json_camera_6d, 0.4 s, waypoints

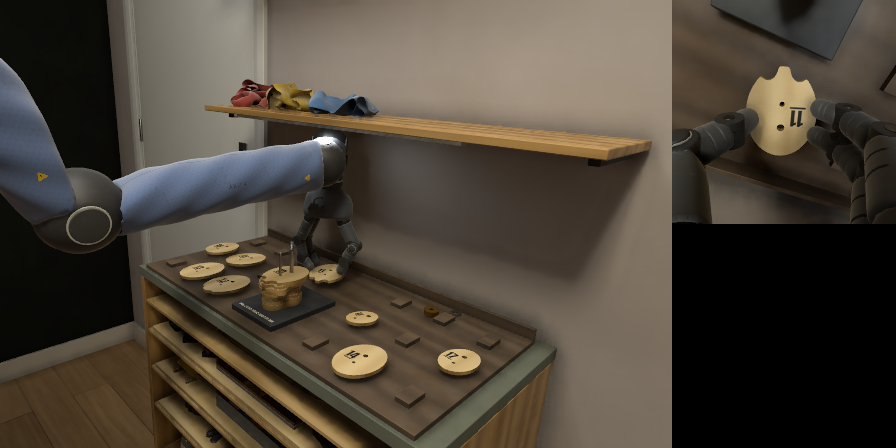R -21 88 1071, -3 96 29, -90 -16 41, 50, tips 0 -37 176, 15 35 178, -15 35 178. Base. Camera 441, 4 -96 -28
{"arm": {"position": [-0.021, 0.088, 1.071], "rotation": [-0.442, 0.250, -0.862, -0.897, -0.155, 0.415], "gripper": 0.050, "thumb": [0.000, -0.037, 0.176], "index": [0.015, 0.035, 0.178], "middle": [-0.015, 0.035, 0.178]}, "base": [0.000, 0.000, 0.000]}

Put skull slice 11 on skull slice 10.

{"arm": {"position": [-0.051, 0.072, 1.122], "rotation": [-0.577, 0.223, -0.785, -0.816, -0.193, 0.545], "gripper": 0.035, "thumb": [0.000, -0.031, 0.175], "index": [0.015, 0.030, 0.178], "middle": [-0.015, 0.030, 0.178]}, "base": [0.000, 0.000, 0.001]}
